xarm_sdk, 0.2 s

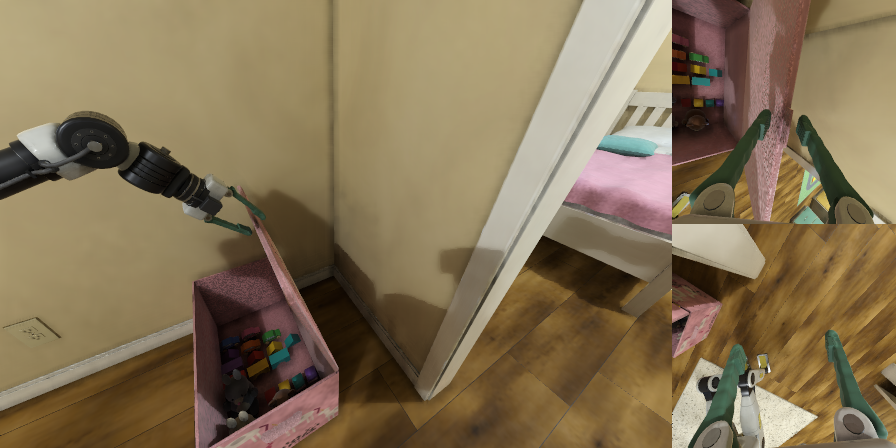R 578 -401 805, 0 0 -100, 0 -100 0, 124. L 765 390 715, 54 -36 -76, 54 -54 64, 41. Camera 328 25 1051, 80 23 -55, 28 -96 0
right.set_servo_cartesian([578.0, -401.0, 804.9, -179.9, 0.0, 0.0])
right.set_gripper_position(850)
left.set_servo_cartesian([765.5, 390.5, 715.1, 139.9, -5.6, 49.6])
left.set_gripper_position(284)

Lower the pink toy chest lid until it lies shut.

right.set_servo_cartesian([577.6, -401.0, 804.9, -180.0, 0.0, 0.0])
left.set_servo_cartesian([731.8, 423.7, 699.0, 138.8, -5.5, 49.7])
